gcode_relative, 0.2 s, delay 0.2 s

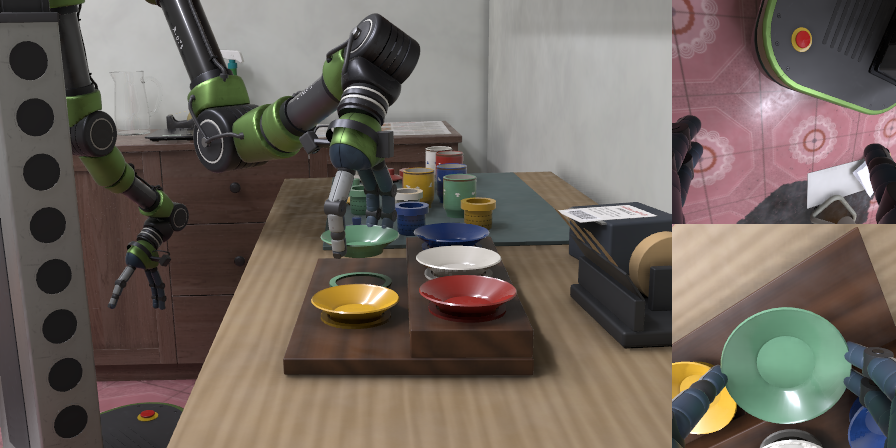R 54 -737 865, 0 1 -100, 94 34 1, 89, tips 0 -53 146, 12 53 146, -12 52 147. L 217 278 485, -28 -10 -95, -93 -23 30, 126, tips 0 75 145, 12 -74 147, -12 -74 147. Base. Camera -596 -1468 1114, 62 75 -23, 76 -65 -3

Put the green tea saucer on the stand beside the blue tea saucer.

T1 G91 G1 X0.0 Y0.2 Z-0.4 A0.0 B0.0 C0.0 S73.9
